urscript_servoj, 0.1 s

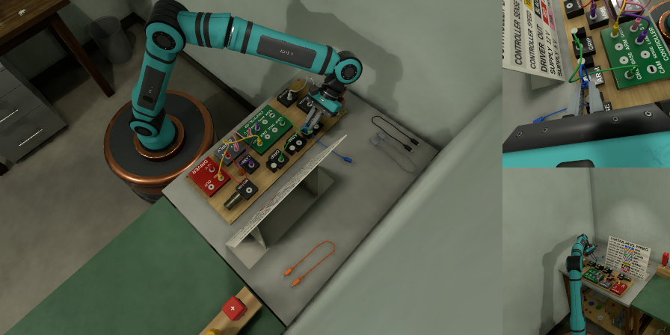R joints -48 23 84 -30 99 -49, 633 461 88, 10 -63 -77, -99 -16 0, 11. Camera 1059 23 1019, -39 18 -90, 55 84 -7
servoj([-0.8303, 0.3988, 1.4616, -0.5315, 1.7284, -0.8572])
rq_move(230)

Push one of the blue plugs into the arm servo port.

servoj([-0.8167, 0.3872, 1.4837, -0.5362, 1.7125, -0.8620])
rq_move(255)
